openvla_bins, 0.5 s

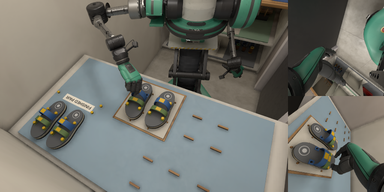R -52 -23 799, -12 76 64, 74 50 -45, 13, tips 15 27 124, 15 67 125, 7 44 74, -10 40 66, -21 39 60. L 588 -174 1208, 1 -29 96, -78 -60 -17, 96, tips 15 12 123, 21 -106 124, 4 -106 125, -13 -107 122, -28 -104 102. Base. Camera 1596, -10 -57 -81

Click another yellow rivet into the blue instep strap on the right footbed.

58 141 150 128 134 140 33 128 128 128 128 128 128 128 128 128 128 128 128 128 128 128 128 128 128 128 128 128 255 128 128 128 128 128 128 128 128 128 128 128 128 128 128 128 128 128 128
